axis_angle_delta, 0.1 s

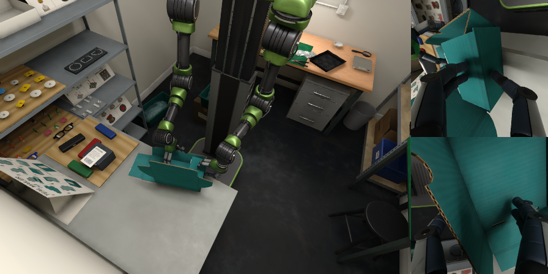R 410 -103 825, 16 15 -98, 98 5 17, 114, tips 0 -64 148, 12 66 148, -12 67 148. L 416 102 884, 13 -63 -76, 6 77 -63, 40, tips 0 29 146, 12 -29 147, -12 -28 147. Base. Camera 959 331 1979, -55 -24 -80, -48 88 6

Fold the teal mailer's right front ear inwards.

right position: -0.1 -2.4 2.2; rotation: -0.54 -0.80 0.25 10.1; thumb: 0.0 -0.3 -0.2; index: 0.0 0.1 -0.1; middle: 0.0 -0.1 -0.1
left position: -0.1 0.0 -0.1; rotation: 0.87 -0.23 0.44 0.2; gripper: 3.7; thumb: 0.0 0.0 -0.1; index: 0.0 0.6 -0.1; middle: 0.0 0.0 0.0
base: 0.0 0.0 0.0
